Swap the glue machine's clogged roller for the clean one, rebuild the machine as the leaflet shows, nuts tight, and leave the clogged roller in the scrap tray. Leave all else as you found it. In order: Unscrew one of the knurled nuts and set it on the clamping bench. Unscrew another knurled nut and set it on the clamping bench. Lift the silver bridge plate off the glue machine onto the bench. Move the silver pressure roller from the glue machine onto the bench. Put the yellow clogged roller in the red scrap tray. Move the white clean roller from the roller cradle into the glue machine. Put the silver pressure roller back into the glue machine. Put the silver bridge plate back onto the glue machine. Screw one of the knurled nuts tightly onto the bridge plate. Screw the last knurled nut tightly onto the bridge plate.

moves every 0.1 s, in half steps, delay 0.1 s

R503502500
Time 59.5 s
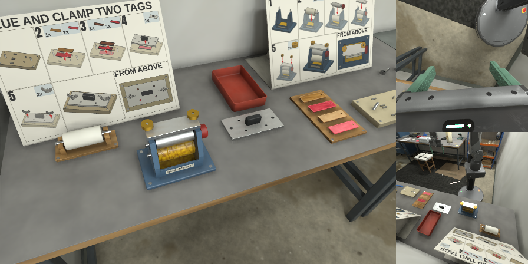C546 R640576284500600500425500434110e578480230

B503497500
B512490500
B524481500
B535473500
B542467500
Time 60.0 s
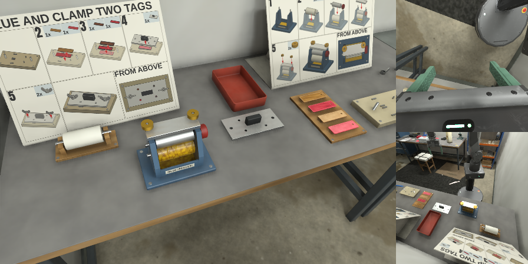C546 R639576296501600500425500434110e577480242

B546464500
B546465500
B542468501
B534473501
B525480500
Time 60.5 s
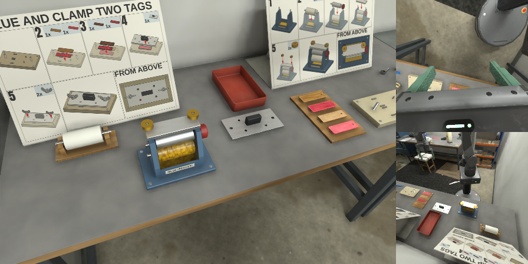C546 R637576325501600500425500434110e575480270

B513490500
hold
hold
hold
hold
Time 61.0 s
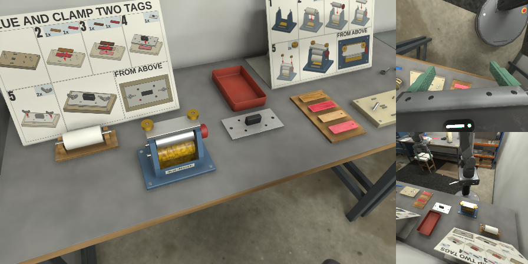C546 R637576328501600500425501434110e575479274

hold
hold
hold
R487502502500508500500
R469504508500516500496
R453504512500524500500
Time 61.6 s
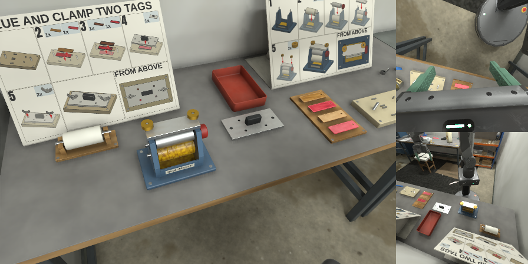C546 R635576329501600500422500437110e573479273

R446504514500530500492
R436506516502534501500
R432506517502536501493
R429506518502536501500
R429508518499536502497
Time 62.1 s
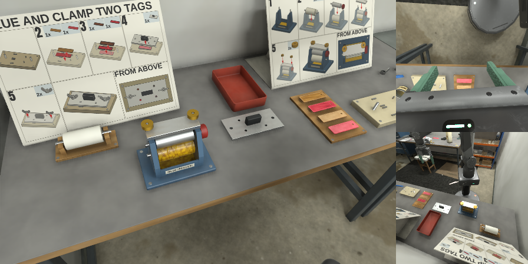C546 R618577334501600500407501463099e566477269

R430506516499536502500
R429506518502536501497
R427504516502538501500
R428504519500538503496
R428506519500536503500
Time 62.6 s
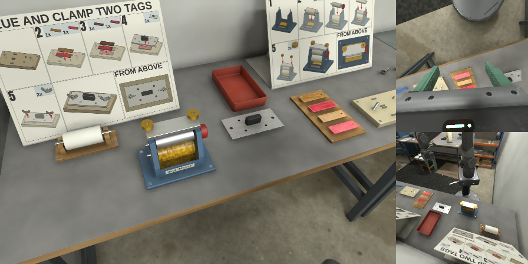C546 R597578338501600500400501497089e561477266

R429506518502536501497
R429504518502538501500
R429504518502538501497
R429506518499536502500
R429506518499536502496
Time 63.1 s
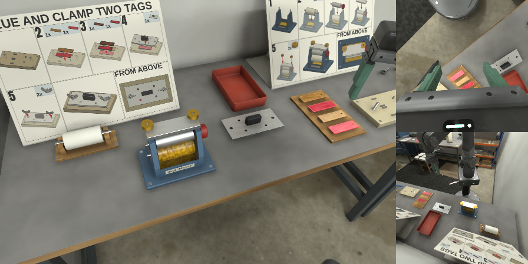C546 R577579343501600500405501531083e557476265

R429506518500538503500
R430506516502538501497
R430506516502536501500
R427504516502536501497
R427504516500536503500
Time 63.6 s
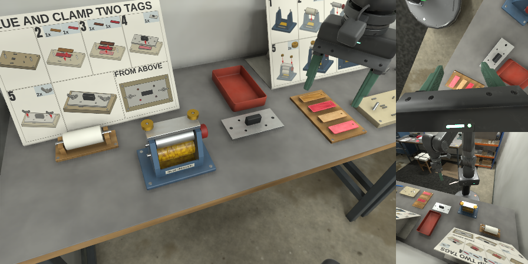C546 R557580348501600500421501562073e554477267

R429504518500538503497
R429506518499538502500
R427506516500536500496
R426506518502536501500
R427504516502538501497
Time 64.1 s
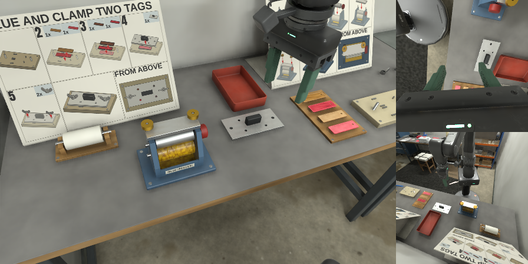C546 R536582352501600500447501585066e549478273

R429506518500538503500
R430506519500536503497
R430508519502536501500
R432510517502536501497
R436516516499538502500
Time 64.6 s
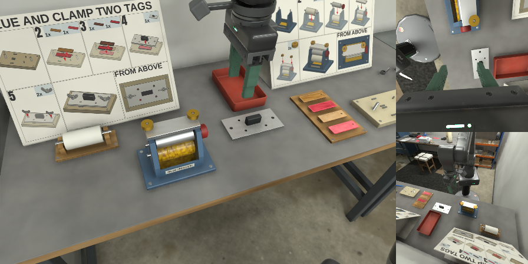C546 R516583357501600500479500598057e541481280

R440520517499538502497
R444530515502536501500
R453538512502534501500
R467544508502532501500
R476546506502528501497
